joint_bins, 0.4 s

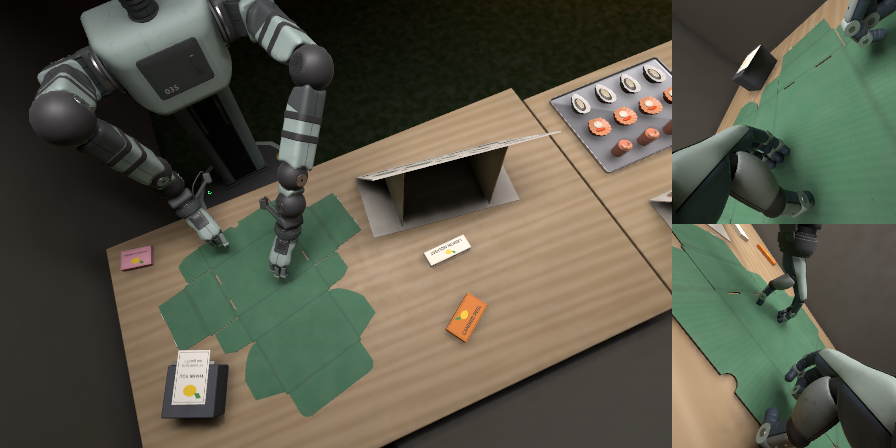R joints 124 -3 15 131 12 51 3, 439 -118 802, 13 3 -99, 97 18 14, 23, tips 13 14 91, 14 64 92, 5 37 62, -8 34 55. L joints 102 11 45 78 15 -4 -63, 580 2 795, 1 0 -100, -65 76 -1, 48, tips 13 -9 104, 18 -70 105, 4 -70 105, -10 -70 102. Torso joints 680. Base. Camera 904 51 1732, -34 12 -93, 48 87 -6

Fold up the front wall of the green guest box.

124 127 127 133 135 143 137 74 128 128 128 128 128 128 128 128 128 128 128 128 133 127 128 127 128 119 125 246 128 138 128 128 117 128 128 115 128 128 117 128 128 128 128 128
